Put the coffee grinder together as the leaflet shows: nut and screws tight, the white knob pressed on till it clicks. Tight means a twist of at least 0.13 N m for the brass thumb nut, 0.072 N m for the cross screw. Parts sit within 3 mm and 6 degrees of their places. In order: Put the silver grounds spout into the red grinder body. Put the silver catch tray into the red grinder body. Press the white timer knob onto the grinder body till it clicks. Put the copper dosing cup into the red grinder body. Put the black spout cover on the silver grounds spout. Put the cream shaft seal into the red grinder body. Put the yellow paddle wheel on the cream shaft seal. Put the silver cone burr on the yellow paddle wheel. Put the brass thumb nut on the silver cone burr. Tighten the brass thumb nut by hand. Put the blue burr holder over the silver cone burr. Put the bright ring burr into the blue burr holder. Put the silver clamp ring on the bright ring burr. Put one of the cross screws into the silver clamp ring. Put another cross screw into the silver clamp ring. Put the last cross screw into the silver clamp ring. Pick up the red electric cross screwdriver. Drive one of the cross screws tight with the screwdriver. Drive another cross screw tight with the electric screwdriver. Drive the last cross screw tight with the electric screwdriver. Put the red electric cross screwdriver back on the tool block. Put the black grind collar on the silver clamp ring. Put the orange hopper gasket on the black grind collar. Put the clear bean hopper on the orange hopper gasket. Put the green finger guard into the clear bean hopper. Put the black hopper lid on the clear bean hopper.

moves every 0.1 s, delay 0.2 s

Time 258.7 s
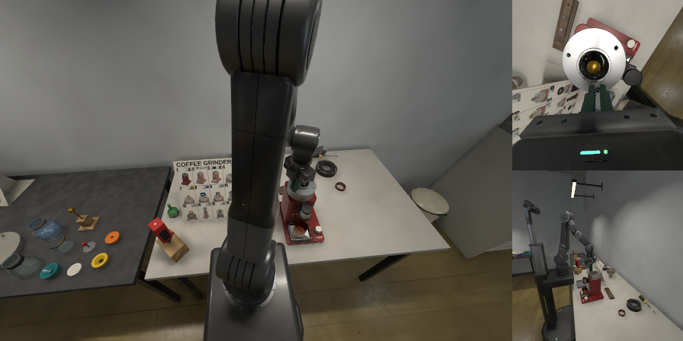C547 R539640361500600501554500416008e505509314

hold
R500500499
hold
hold
hold
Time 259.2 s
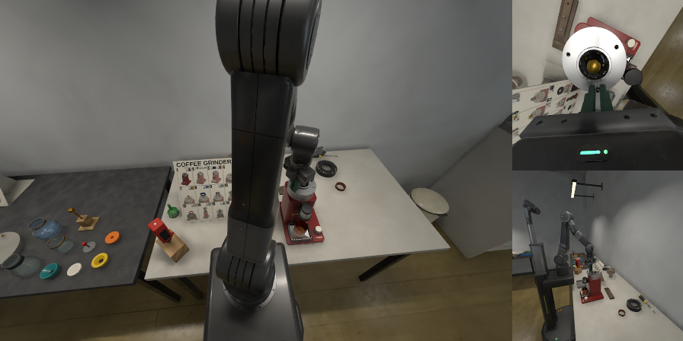C547 R539641361500600500554500416008e505509314

R499501499
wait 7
R500501499
R500501499500500500506
hold
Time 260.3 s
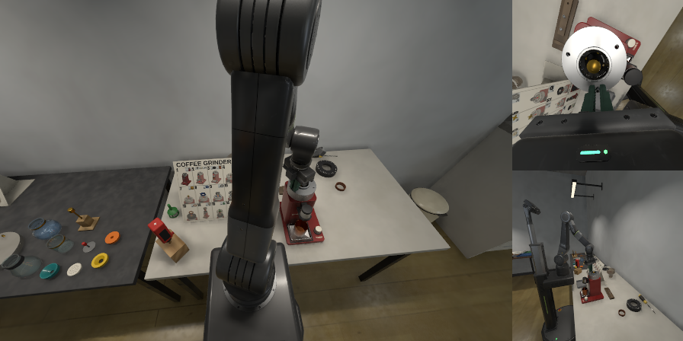C547 R539641361500600500554500416008e505509315

hold
hold
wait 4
R499487499
R500476501500501500504
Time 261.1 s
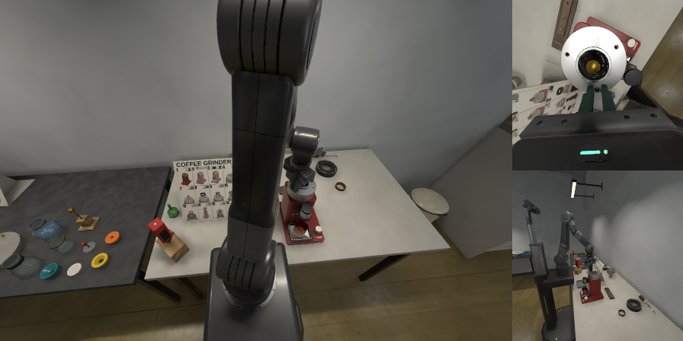C547 R539641361500600500554500416014e506509315

R504475508500506500500
R508480515500511500500
R510489521500514500500
R511497524500517500500
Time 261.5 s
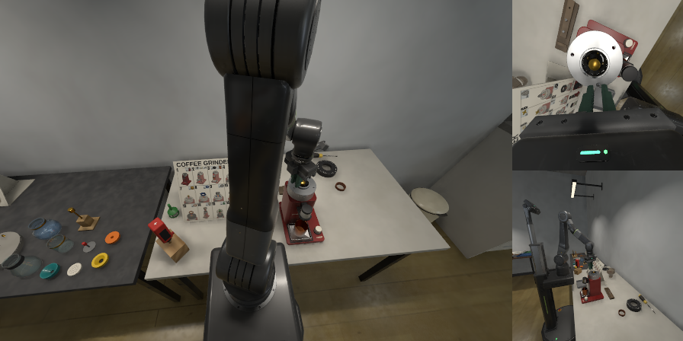C547 R540634363500600500551500414014e504508310

R512500525500518500500
R512500525500518500500
R511499525500517500500
R511499524500517500500
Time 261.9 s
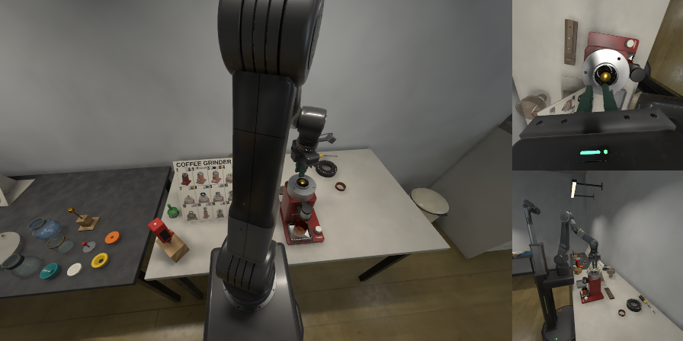C547 R545631374500600500525500403018e507511318

R511500524501518499500
R511500524501518499500
R511500524500517500500
R513499524500517500500
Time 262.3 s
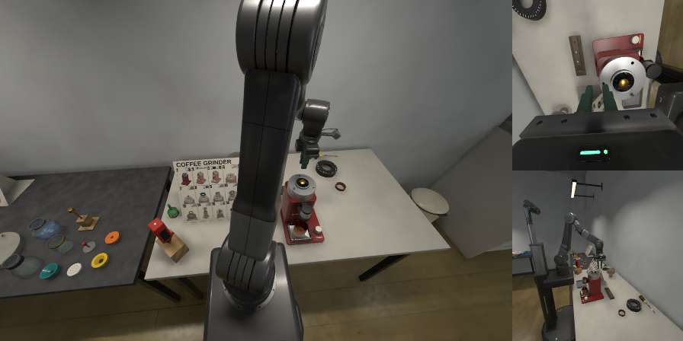C547 R550631384500600500501500400018e510513324

R513500524501518500500
R512503524501518500500
R510513520500517500500
R508524515500517500500
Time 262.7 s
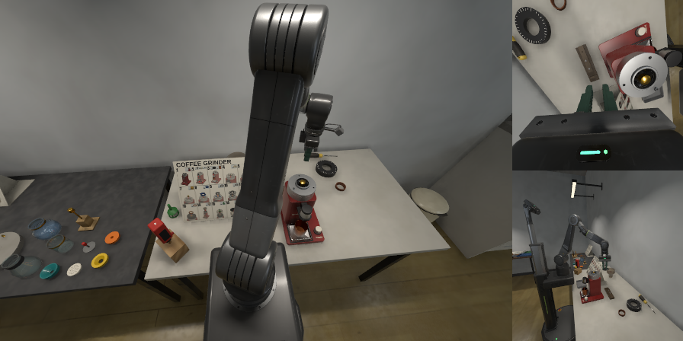C547 R556631396500600500470500404018e515519335

R505534510501517499500
R503541506501516499500
R503544505500516500500
R504544504500516500500
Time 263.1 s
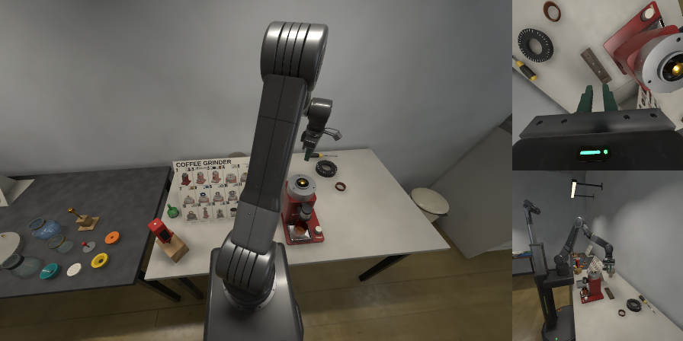C547 R559644402501600500447500415018e519526346

R503544503501512500500
R502545502501508500500
R501545501
R500544500
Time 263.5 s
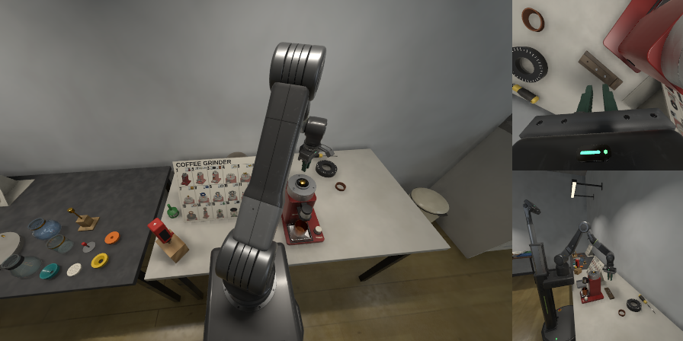C547 R561664405500600500430500428018e525537358

R499540499
R498535498
R498529498
R499523498
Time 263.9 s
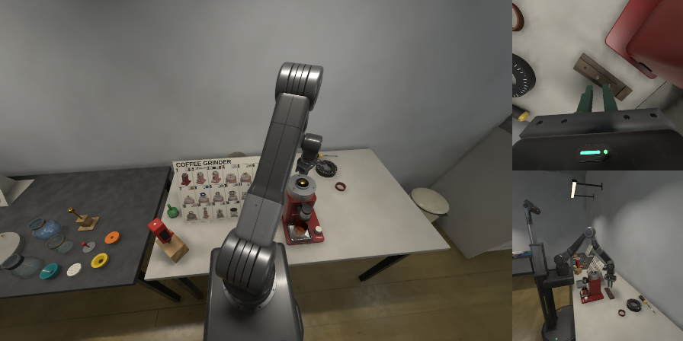C547 R561683405500600500429500430018e528548367

R499517499
R499512499
R499506500
hold
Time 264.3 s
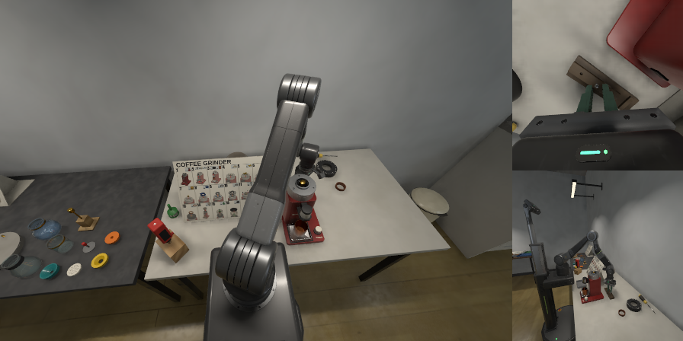C547 R561693404500600500429500430018e530554371

hold
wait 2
R500502500500501500497
R500505500
R500505500500500500507
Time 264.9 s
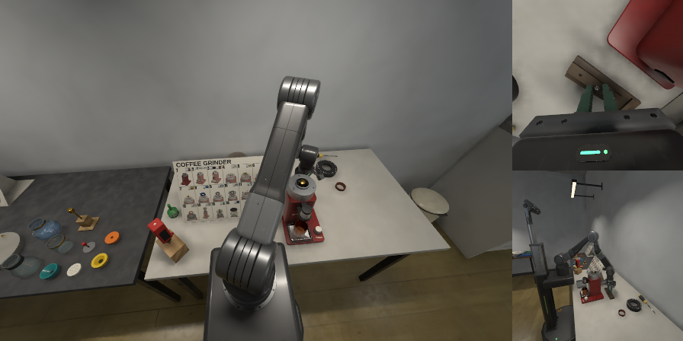C547 R561694405500600500429500430018e530555371

R500502500
hold
hold
hold
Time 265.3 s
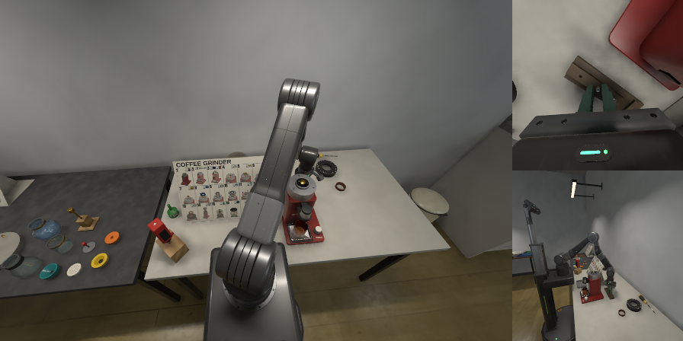C547 R561696405500600500429500430015e530557372

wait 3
R499499499500500499497
R499499499500500499507
hold
R499499499
R499499499500500500496
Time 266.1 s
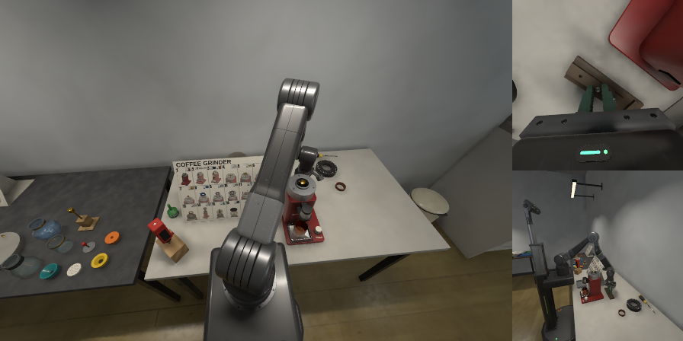C547 R561696405501600500429500430014e530556372

hold
hold
R500500499500500500504
R500499499500500500507
hold
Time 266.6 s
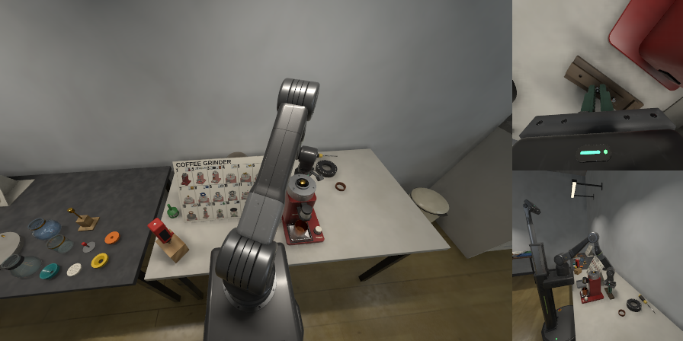C547 R561696405501600500429500430008e530557372

hold
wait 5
R499492499
R498485499
R498482498
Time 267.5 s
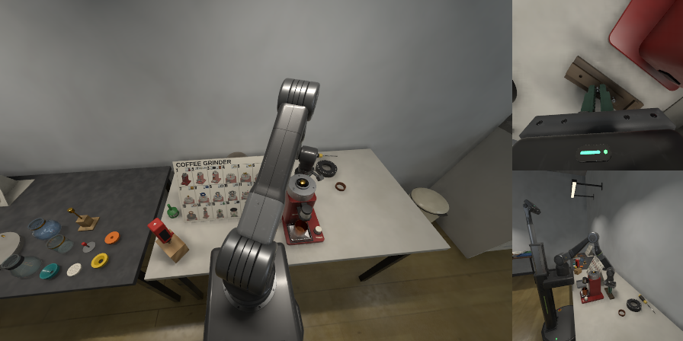C547 R561695405501600500429500430008e530556371

R499482498
R500478499
R499473499
R498463499
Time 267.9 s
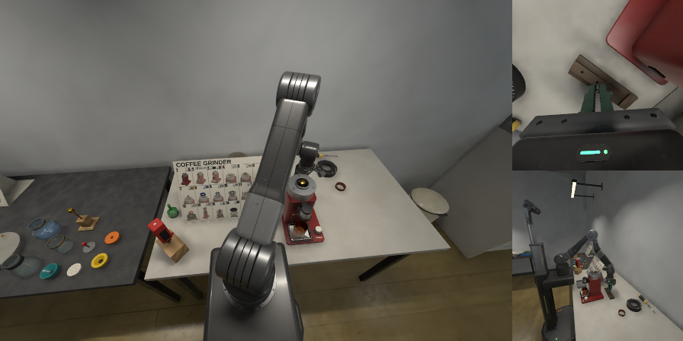C547 R561687405501600500429500430008e528549367

R498455498
R498453497
R499453497
R499452494500499500500
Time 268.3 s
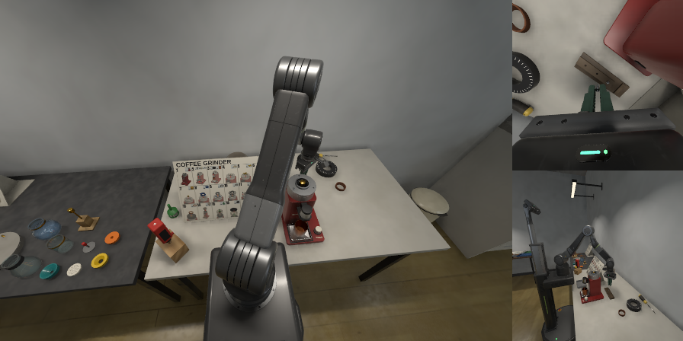C547 R561671404501600500429501430008e526541361

R499452490500497500500
R499454485500496500500
R499456481500495500500
R498458478500494500500
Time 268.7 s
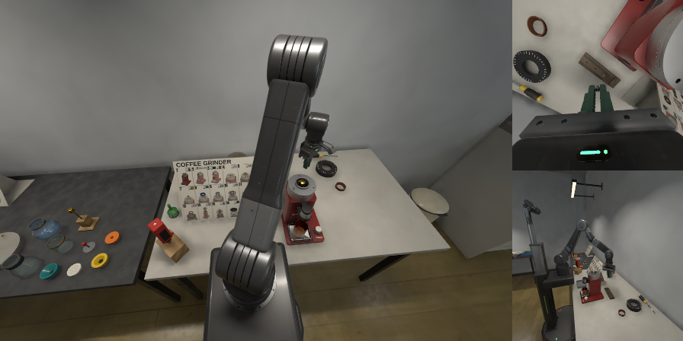C547 R561648400501600500431501427008e520526345

R498460476499493500500
R497472468499492500500
R497484458500492500500
R496492452500491500500
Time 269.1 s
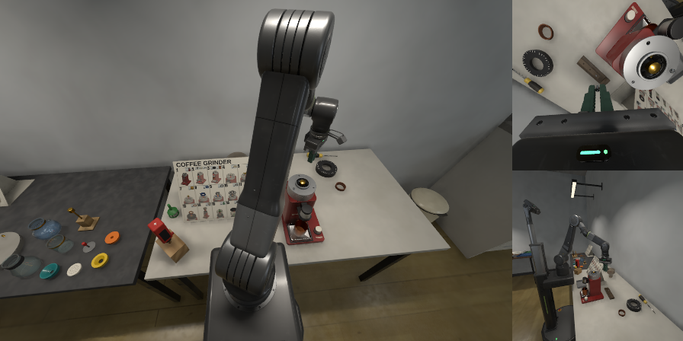C547 R560632389501600500440501420008e515517330

R496496452499491500500
R497500457499492500500
R497504463500493500500
R498512476500496500500
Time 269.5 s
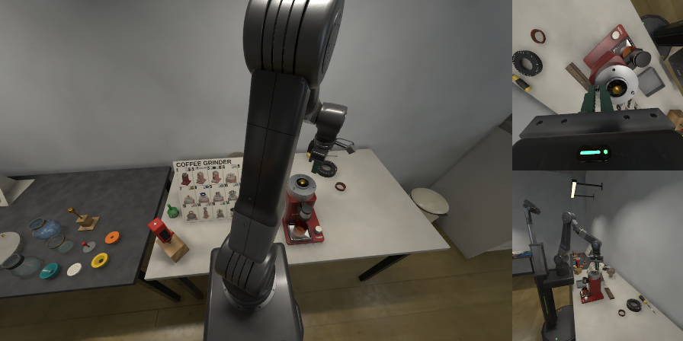C547 R559630369501600500451501413008e512511317

R499518488
R499517496
R499512499
R499506500
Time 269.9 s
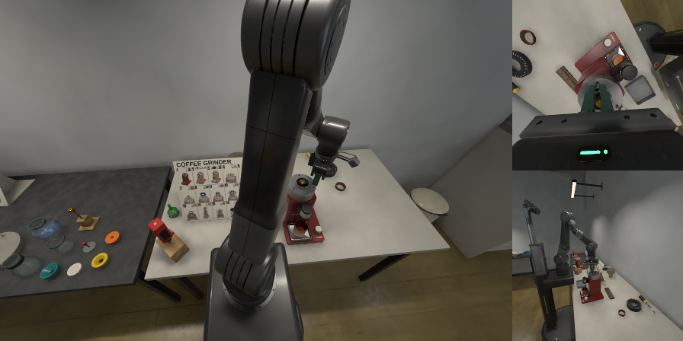C547 R558636362500600500454500411008e513511317

hold
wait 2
R499500500
R498501500
R498501500
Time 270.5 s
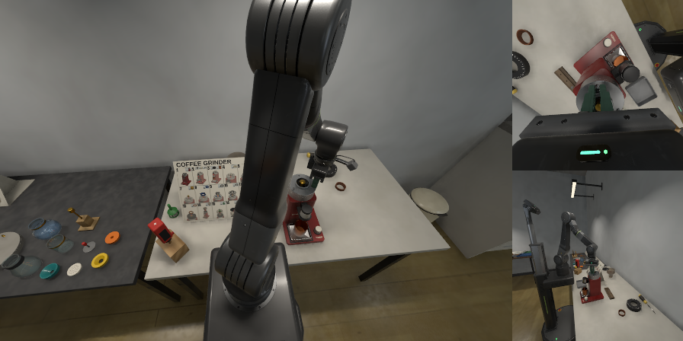C547 R558638363501600500454501411008e514511318

R499501500
hold
R499500500
hold
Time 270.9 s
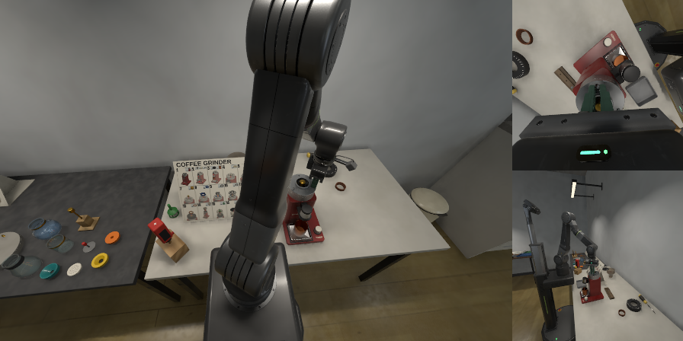C547 R558639363501600500454500411008e514512319

hold
R499500499
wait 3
R499501499
R500502499
hold
R499503499
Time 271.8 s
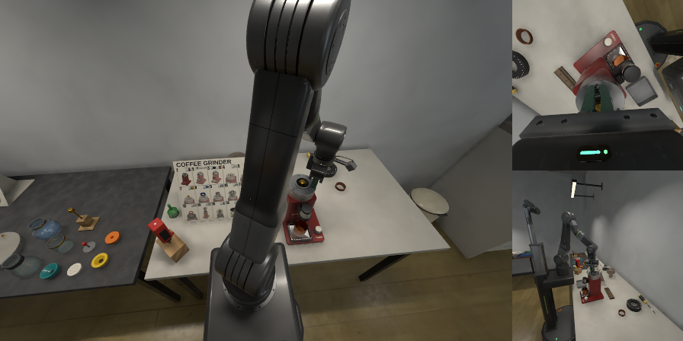C547 R558639363501600500454501411008e514512319

R499504499
R499504500
R499504500
R498504499
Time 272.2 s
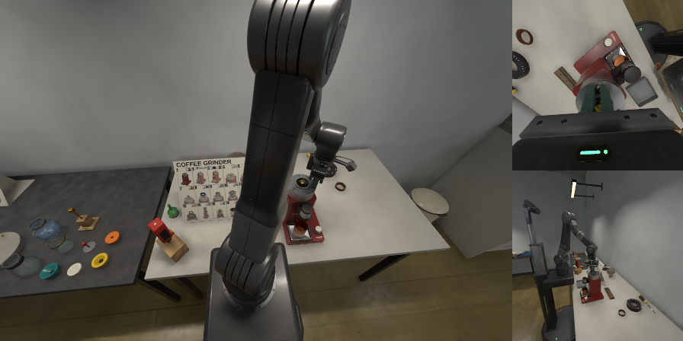C547 R558639363501600500454501411009e514512319

R498504499
hold
hold
hold
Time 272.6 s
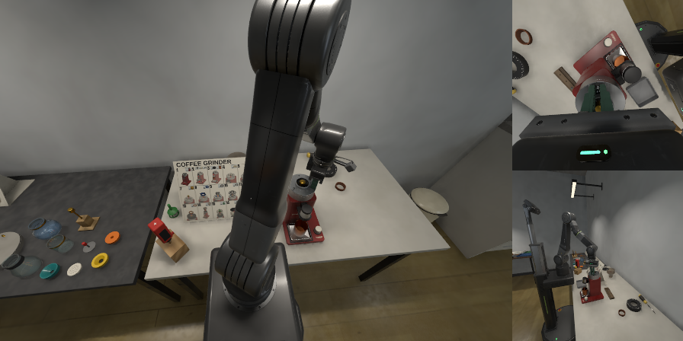C547 R558640363501600500454501411009e514512319

R499501499
R499499499
R499498499
R499497500
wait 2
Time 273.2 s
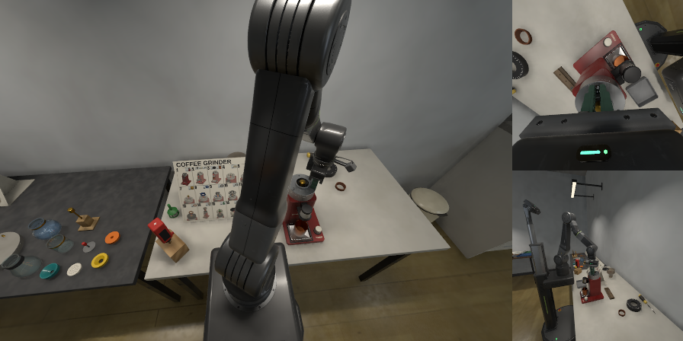C547 R558639363501600500454501411008e514512319

hold
R500500499500500498500
R500500500499500496500
R500500500499499495500
R500500500500500494500
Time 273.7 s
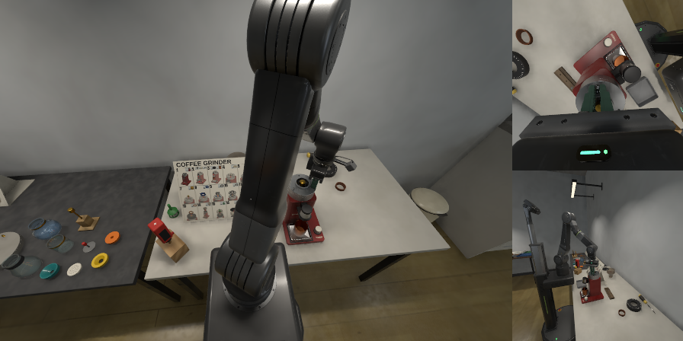C547 R558639363502600500454501411008e513512319

R500500499500500495500
R500500499499500497500
hold
hold
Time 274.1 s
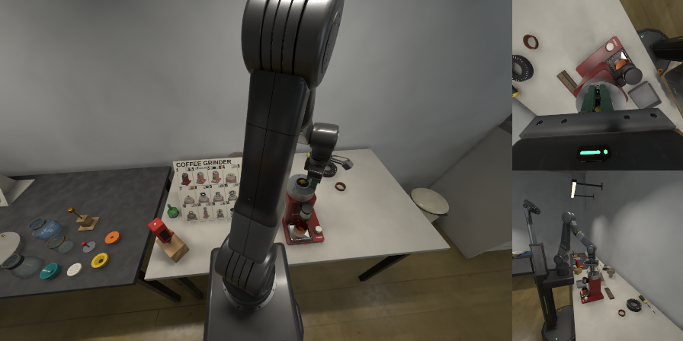C547 R558639363509600499454504411008e512511319

hold
R499501499
hold
R499501499
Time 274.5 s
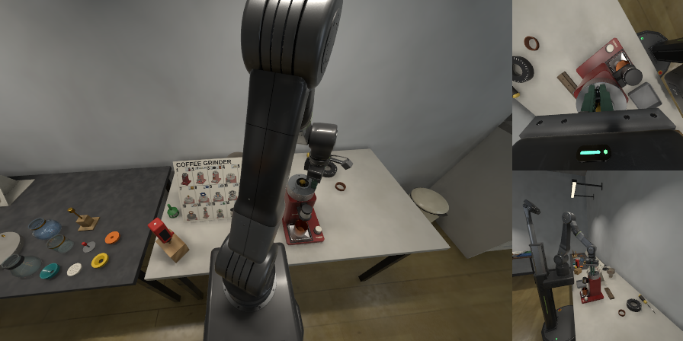C547 R558640363510599498454503411008e512512319

hold
hold
R499501500
hold
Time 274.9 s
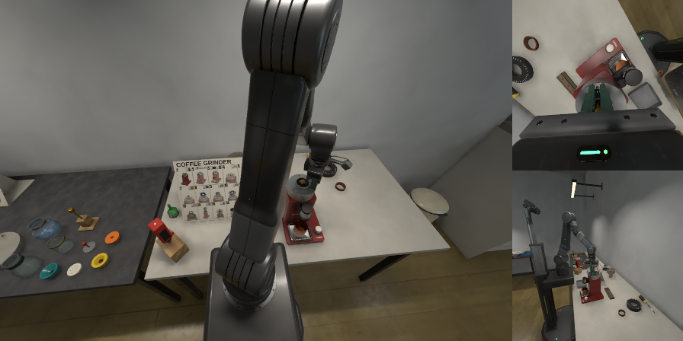C547 R558640363510599498454503411008e512512319

hold
R500499499
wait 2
R499500500
R499501500
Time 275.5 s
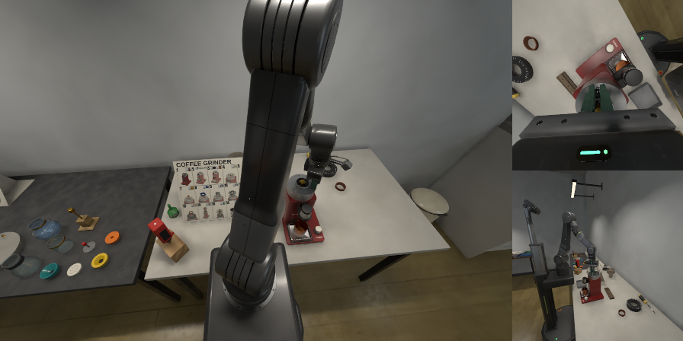C547 R558640363510599498454503411008e512512320

R500502499
hold
R500501500
R499501500
hold
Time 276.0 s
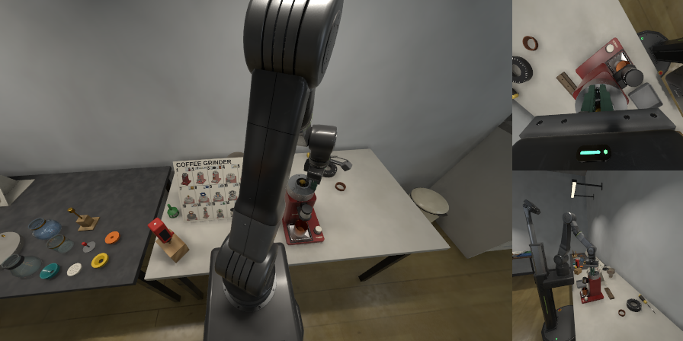C547 R559641363510599498454503411008e513512320

hold
hold
R499500500
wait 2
R498501500
hold
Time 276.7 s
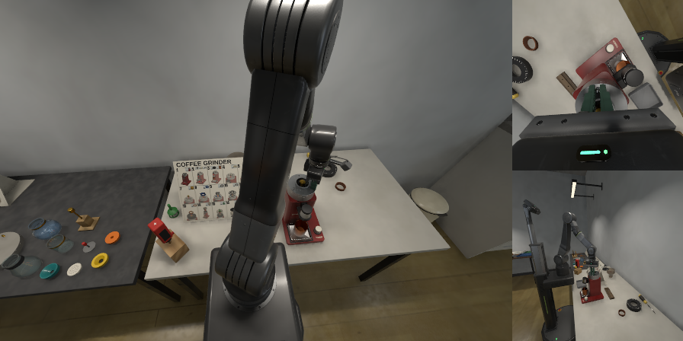C547 R558641363510599498454503411008e513512320

R499501500
hold
hold
hold
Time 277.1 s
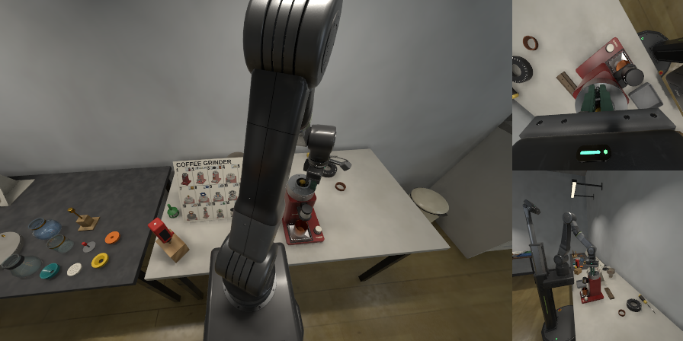C547 R558641363510599498454503411008e513512321

R500500500
R499500499
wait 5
R499501499
hold
hold
R500501499500500500514
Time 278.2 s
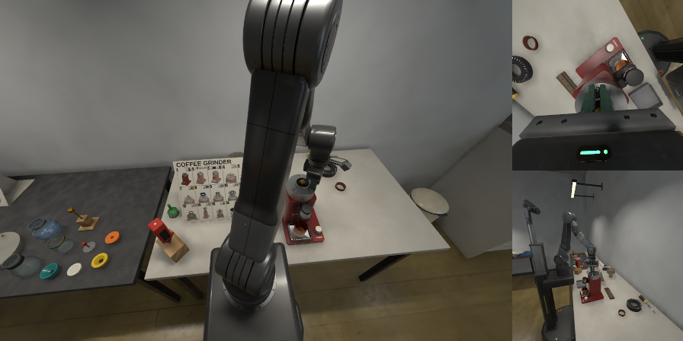C547 R558641363510599498454503411008e512512320

R500500499500500500506
hold
hold
R499500500
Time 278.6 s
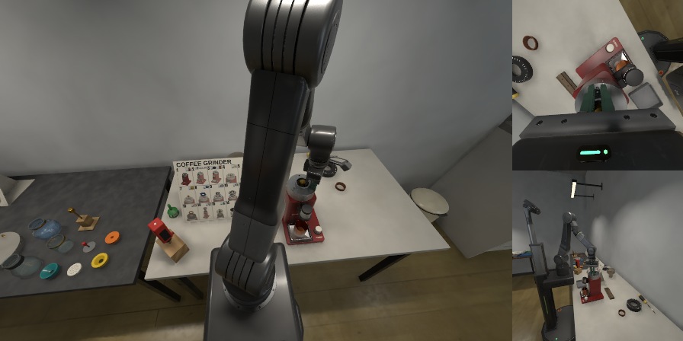C547 R558641363510599498454503411020e513512320

hold
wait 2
R499497500
R498495500
hold
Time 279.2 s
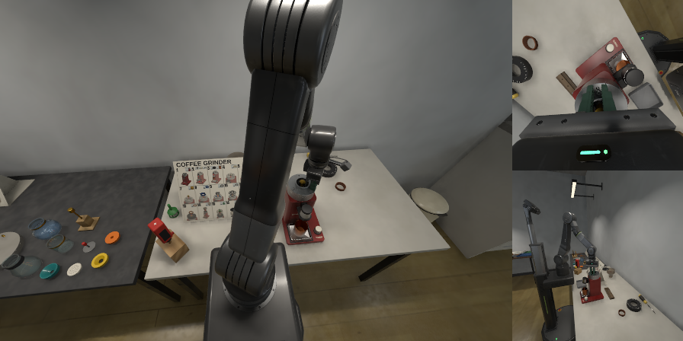C547 R558641363510599498454503411014e512512320

hold
R500499499500500500497
R499499499500500500507
hold
R499500500
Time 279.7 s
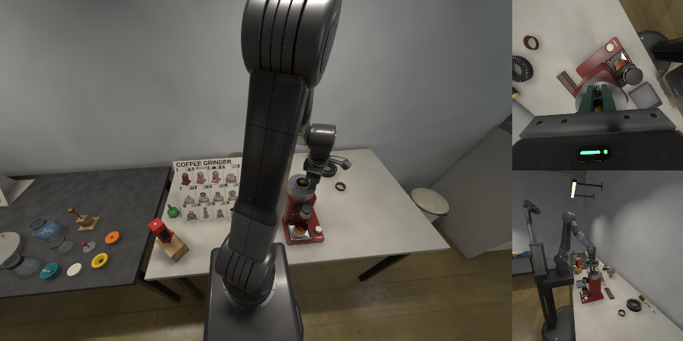C547 R558640363510599498454503411014e512512319

R500500500500500500497
hold
hold
R499499499500500500505
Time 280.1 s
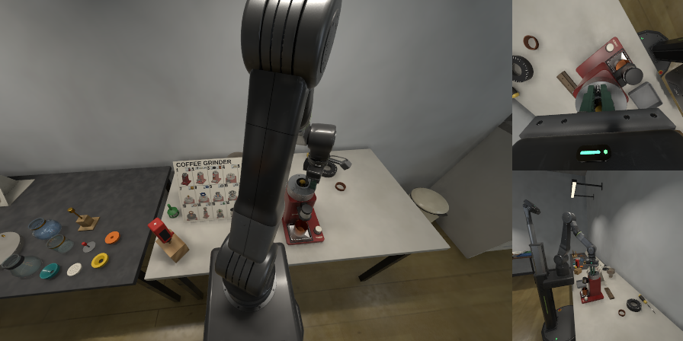C547 R558640363510599498454503411011e512512320

hold
R499500499500500500506
hold
hold
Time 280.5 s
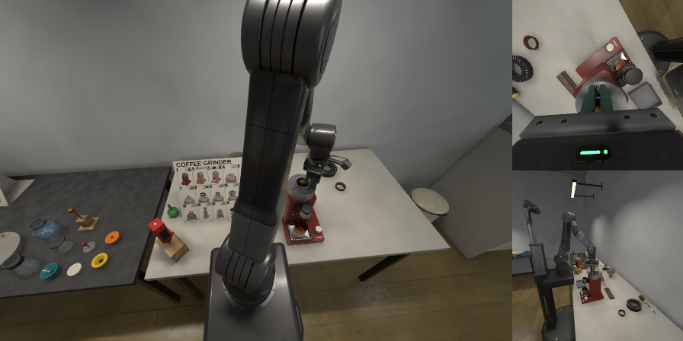C547 R558640363510599498454503411008e512512320

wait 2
R499499500500500500509
hold
R500500499501500501500
R501500499501500502500
R501499499500500503500
R501499498500500503500
R501500498501500503500
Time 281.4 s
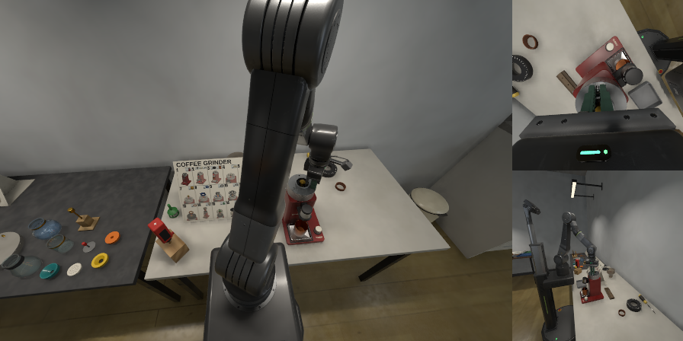C547 R558640363508600499454503411008e513512320

R501499498501500503500
R501499498500500503500
R501500499500500502500
R500500500501500501500
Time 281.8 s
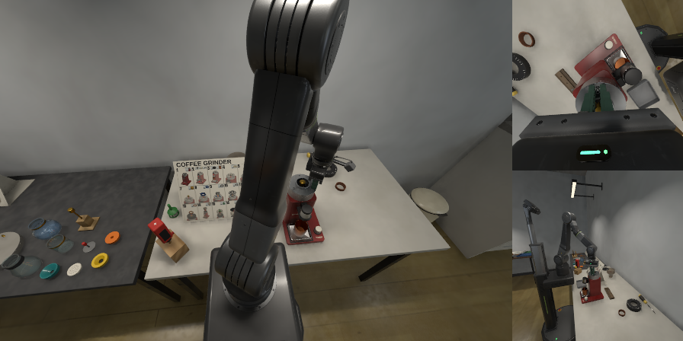C547 R559640362503600500454501411009e514512319

R500500500501500501500
R500499499500500501500
hold
R499500499
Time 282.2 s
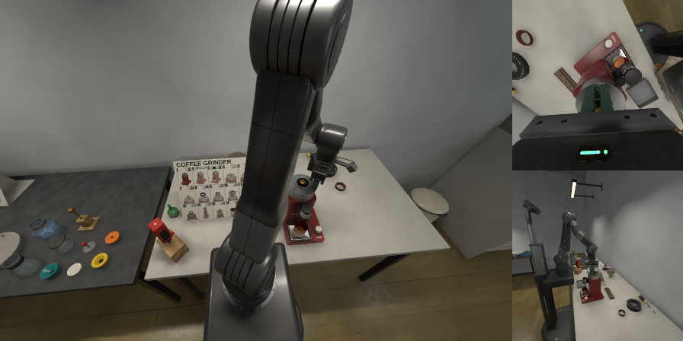C547 R559640362500600500454501411009e515512319

hold
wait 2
R499501500
R499502500
hold
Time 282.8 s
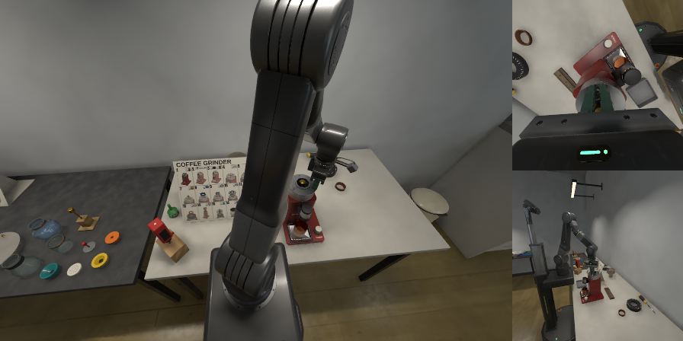C547 R559640362500600500454500411009e515512319

R500502499500500500509
hold
hold
hold
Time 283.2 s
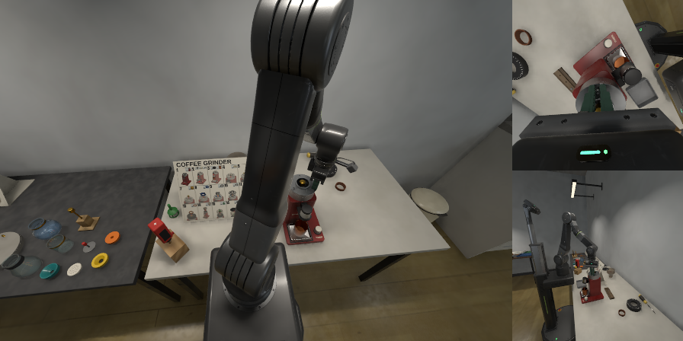C547 R559640362500600500454500411009e515512320

hold
hold
R499501500500500500492
hold
hold
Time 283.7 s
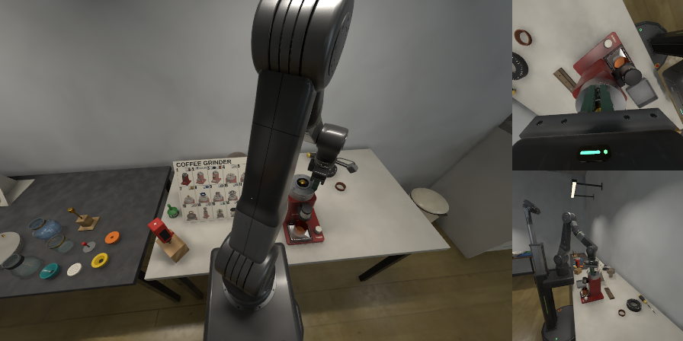C547 R559641362500600500454500411009e515512320

R500500499
hold
R499499499
hold
R499499500
R500499500
